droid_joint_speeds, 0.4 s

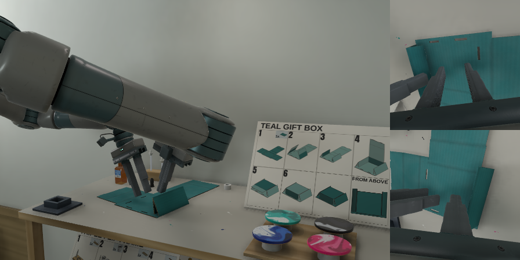R joints 66 19 -76 84 -99 76 -130, 628 26 63, -7 36 -93, 16 -92 -37, 0. L joints 61 39 -76 101 76 -66 68, 602 98 44, 7 -42 -90, -15 89 -43, 41. Torso joints 747. Base. Camera -81 -884 421, 68 72 -15, 73 -69 -1

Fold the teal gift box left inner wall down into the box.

[-0.24, -0.02, 0.08, -0.21, 0.10, -0.28, -0.34, 1.00, 0.16, 0.18, -0.24, 0.23, -0.13, -0.47, 0.18, 0.60, 0.001, 0.000, 0.000, 0.000]
